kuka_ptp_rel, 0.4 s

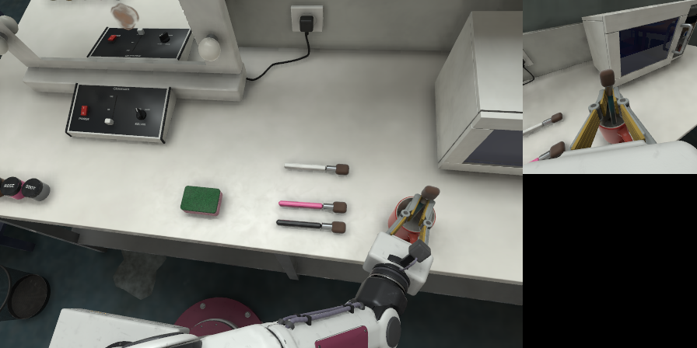R joints 68 40 99 113 45 35, 456 -599 125, 85 -38 -35, -38 -92 8, 14. Camera 218 -407 835, 36 18 -92, 15 -98 -14

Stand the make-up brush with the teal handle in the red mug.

GRIP(38.6)
